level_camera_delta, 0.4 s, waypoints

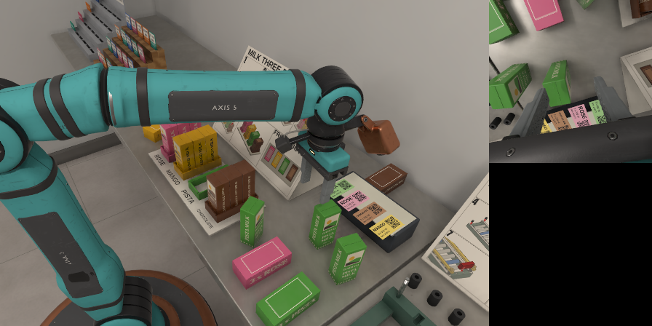R 154 526 544, 0 100 1, -46 -1 89, 60. Base. Camera 694, 0 64 77, 100 0 0

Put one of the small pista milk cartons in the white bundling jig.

R534544487500501500499 B500499500
